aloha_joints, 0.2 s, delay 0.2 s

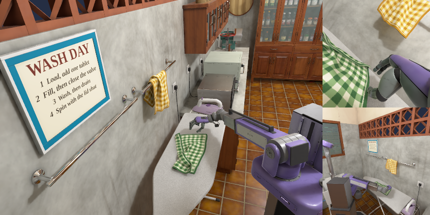R joints 98 77 120 71 -65 -94, 144 -663 938, 44 -25 -86, 75 -44 50, 45, tips 15 17 122, 24 77 123, 6 78 123, -8 32 79, -18 32 71. Torso joints 694. Camera 845 493 1879, -32 -82 -48, -91 41 -9
[1.715, 1.338, 0.120, 1.236, -1.137, -1.644, 0.48, 0.015, 0.017, 0.122, 0.024, 0.077, 0.123, 0.006, 0.078, 0.123, -0.008, 0.032, 0.079, -0.018, 0.032, 0.071, 0.694]

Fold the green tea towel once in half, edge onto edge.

[1.645, 1.320, 0.136, 1.277, -1.096, -1.668, 0.48, 0.015, 0.018, 0.122, 0.024, 0.078, 0.123, 0.006, 0.078, 0.123, -0.008, 0.031, 0.078, -0.018, 0.032, 0.070, 0.694]
